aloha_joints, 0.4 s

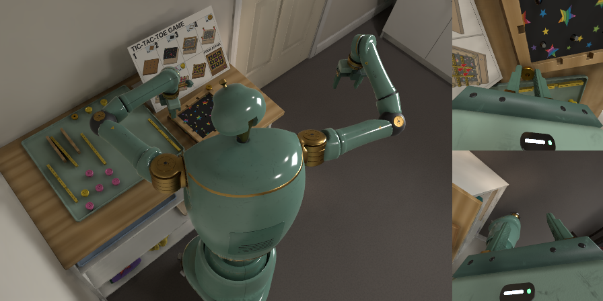R joints 82 88 -39 103 -154 159 -44, 405 -509 203, 0 0 -100, -17 -99 0, 75. L joints 98 41 -81 108 125 -117 22, 511 173 57, 1 0 -100, -99 -11 -1, 25. Torso joints 193. Base. Camera -499 257 1386, 50 -17 -85, -23 -97 5
[1.711, 0.717, -1.419, 1.889, 2.177, -2.042, 0.388, 0.23, 1.429, 1.539, -0.680, 1.803, -2.680, 2.772, -0.759, 0.68, 0.193, 0.000, 0.000, 0.000]

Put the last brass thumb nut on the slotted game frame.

[1.707, 0.717, -1.412, 1.892, 2.186, -2.052, 0.341, 0.00, 1.429, 1.541, -0.679, 1.805, -2.677, 2.770, -0.758, 0.68, 0.193, 0.000, 0.000, 0.000]
